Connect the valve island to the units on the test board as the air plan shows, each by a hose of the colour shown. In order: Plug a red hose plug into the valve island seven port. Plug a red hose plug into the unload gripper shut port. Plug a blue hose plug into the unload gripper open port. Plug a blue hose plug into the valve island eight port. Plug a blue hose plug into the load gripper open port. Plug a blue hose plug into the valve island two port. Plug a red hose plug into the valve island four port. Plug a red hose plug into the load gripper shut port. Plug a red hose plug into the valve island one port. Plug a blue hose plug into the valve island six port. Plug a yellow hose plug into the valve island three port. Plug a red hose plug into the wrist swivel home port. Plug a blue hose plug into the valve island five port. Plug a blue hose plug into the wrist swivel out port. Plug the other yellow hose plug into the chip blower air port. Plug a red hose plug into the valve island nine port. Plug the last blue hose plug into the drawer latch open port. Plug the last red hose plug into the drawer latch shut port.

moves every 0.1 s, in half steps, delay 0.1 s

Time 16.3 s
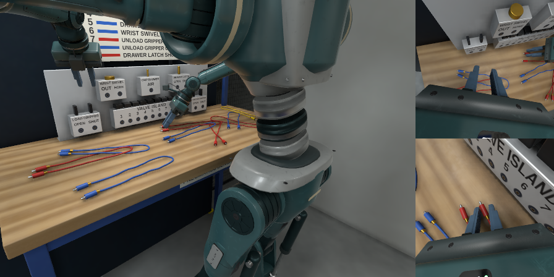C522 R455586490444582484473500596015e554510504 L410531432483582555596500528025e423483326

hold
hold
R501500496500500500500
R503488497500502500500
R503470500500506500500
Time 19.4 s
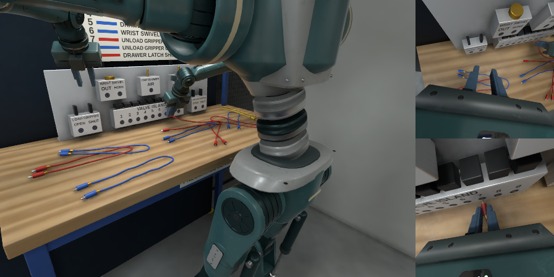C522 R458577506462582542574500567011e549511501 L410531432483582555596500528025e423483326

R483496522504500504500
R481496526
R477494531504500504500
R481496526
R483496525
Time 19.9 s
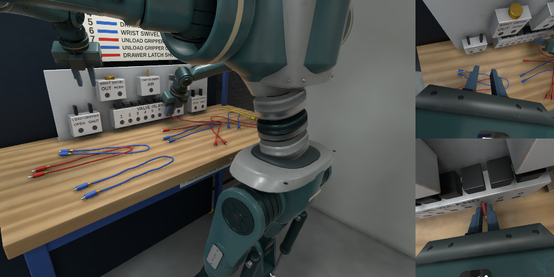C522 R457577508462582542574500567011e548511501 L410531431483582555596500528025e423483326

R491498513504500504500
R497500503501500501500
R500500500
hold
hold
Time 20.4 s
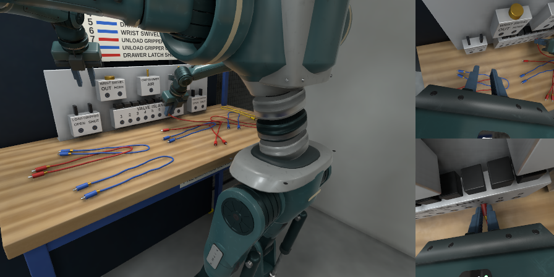C522 R457577508462583542574500567011e548511501 L410531432483582555596500528025e423483326

R499500501500500500515
hold
hold
hold
R501500499
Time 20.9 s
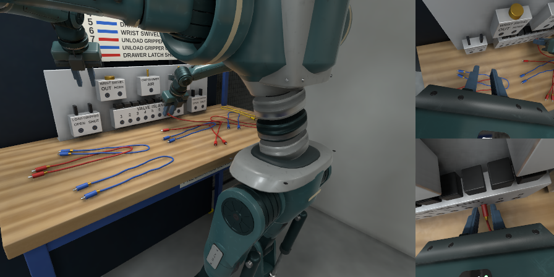C522 R456577508462582542574500567026e548511501 L410531432483582555596500528025e423483326

R504494496500498500500e502490504
R507484493500494500500
R512472484499488499500
R519464476496482496500
R522464466491472489500
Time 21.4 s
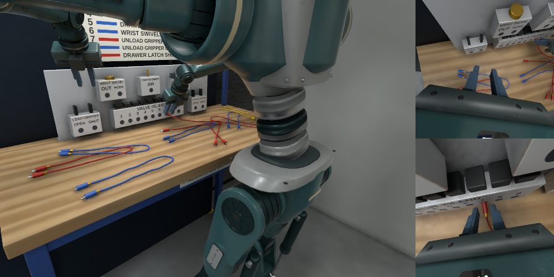C522 R458574506460583540571500571026e550509502 L410531432483582555596500528025e423483326

R524470459486460482500
R523484454485448475500
R523494454486440474500
R516498455491434481500e502480504
R508500459495432493500e509486505
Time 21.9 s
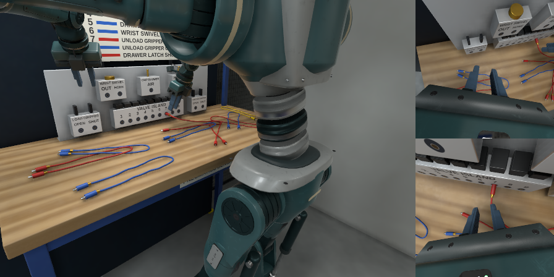C522 R464568495464592515537499593026e555502506 L410531432483582555596500528025e423483326

R497500462499432510500
R490502461498434523500
R484510461496440529500
R480522466493448529500
R482532475492458520500
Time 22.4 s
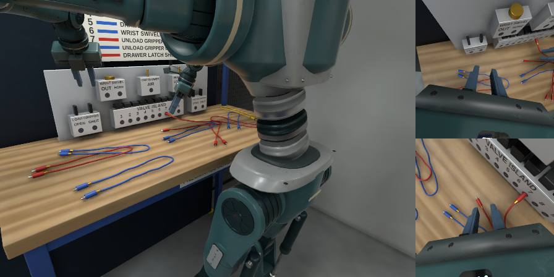C522 R463568484454588488477501597026e560503507 L410531432483582555596500528025e423483326

R486536482495468514500
R491532489496480507500
R496524496499490501500
R499512499
R500506500500498500500
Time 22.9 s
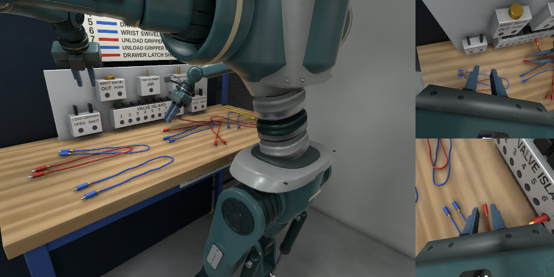C522 R459577480449582472453501588026e560512505 L410531432483582555596500528025e423483326

R500502500
hold
hold
R500508497
R500516497503500500500
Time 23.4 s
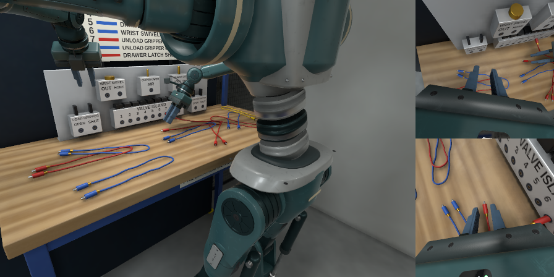C522 R459577480450581471452501588026e559512504 L410531432483582555596500528025e423483326

R498526496
R497528494
R497528494
R497524497
R497516497e493502496
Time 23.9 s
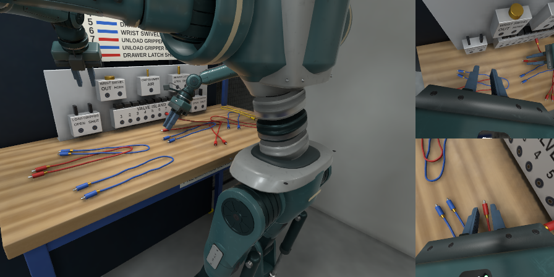C522 R459584478450582472452500588026e558516503 L410531432483582555596500528025e423483326

R499508499
hold
R500502500
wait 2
R500500500500500500474
hold
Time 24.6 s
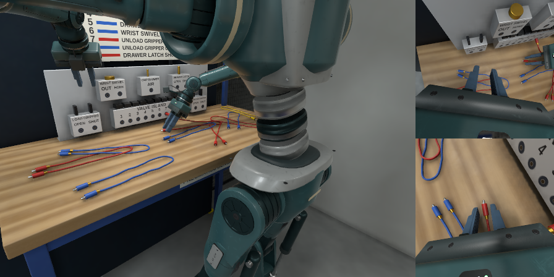C522 R459586478450582473452500588026e557516502 L410531432483582555596500528025e423483326

hold
hold
hold
hold
R500498500
R500492500500502500500
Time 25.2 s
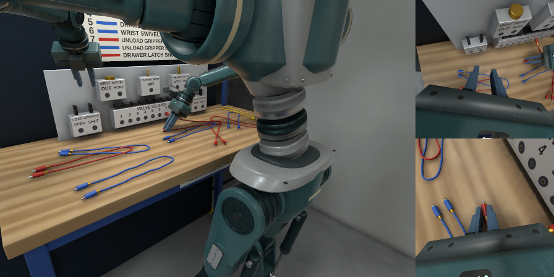C522 R459586478450582472452500588011e557516502 L410531432483582555596500528025e423483326

R501480501501504501500
R504464501501506501500
R509450505500510500500
R516446518499518499500
R528450531500526500500
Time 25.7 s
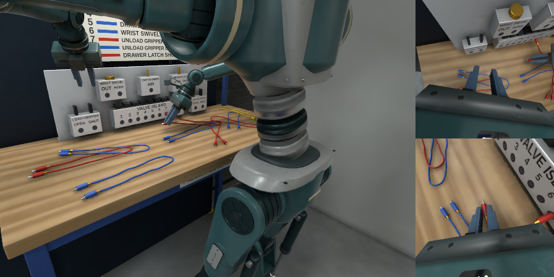C522 R460577479447582476458499591011e560512505 L410531432483582555596500528025e423483326

R548464552501536499500
R563478568500544500500e572476516
R572488581500550500500
R578496590499552499500
R579500591499554499500
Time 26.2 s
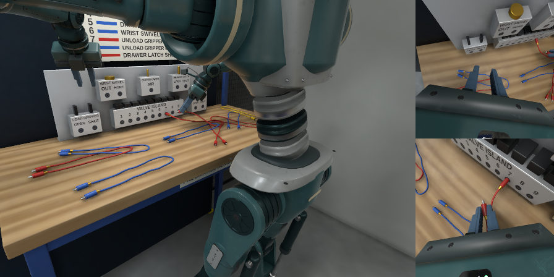C522 R476570496443582498495499600011e577505509 L410531432484582555596500528025e423483326

R579500591500554500500
R579498591500554500500
R579498591500554500500e560488490
R572502587501554499500e548486492
R564508585501550499500
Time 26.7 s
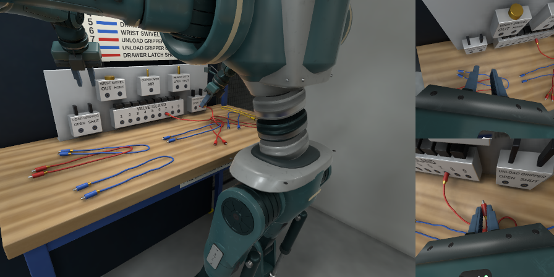C522 R497569521449582526545500589011e597504507 L410531432483582555596500528025e423483326

R540518575500544500500
R517528564500538500500
R495532547500526500500
R483528533501516499500
R484520521501508499500
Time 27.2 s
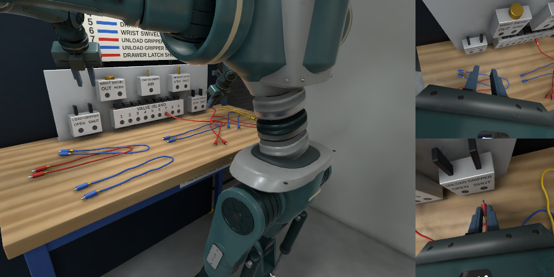C522 R504576538460582541572500569011e597506506 L410531432483582555596500528025e423483326

R489510512500504500500
R495502506
hold
hold
hold
R500500500
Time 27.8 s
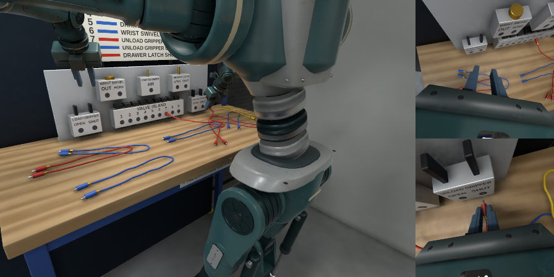C522 R502578541462582542574500567011e593508507 L410531432483582555596500528025e423483326

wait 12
R500498503499500499500
R500496508496500496500
R496496510
R493498510
R491500510
R488500513501500501500
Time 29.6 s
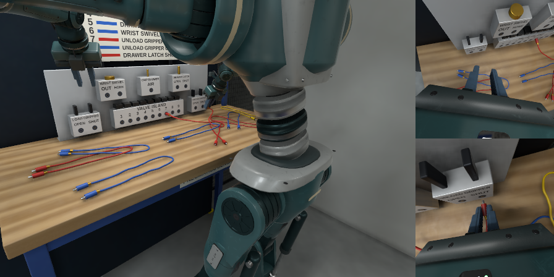C522 R501577543463584541574500567011e592508507 L410531432483582555596500528025e423483326

R487498515503500503500
R485496516503500503500
R481494521504500504500
R478492524
R478492524
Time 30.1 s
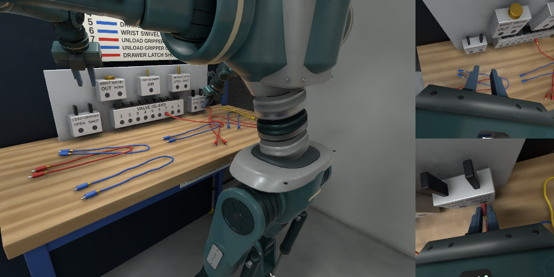C522 R499577545463583541574500567011e589508507 L410531431483582555596500528025e423483326

R485494516
R495494506503500503500
R501498499500500500500
R504498496
hold
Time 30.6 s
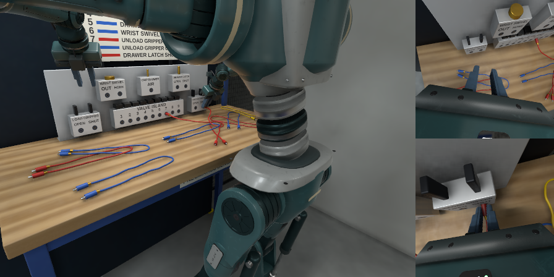C522 R498577546464584541574499567011e588508508 L410531432483582555596500528025e423483326

hold
R501498499
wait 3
R500500500
hold
hold
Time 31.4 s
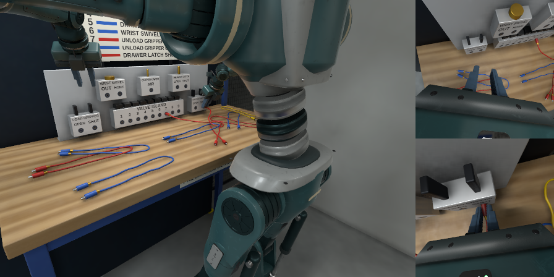C522 R498577546463583541574499567011e589509507 L410531432483582555596500528025e423483326

hold
R501500499500500500515
hold
hold
hold
hold
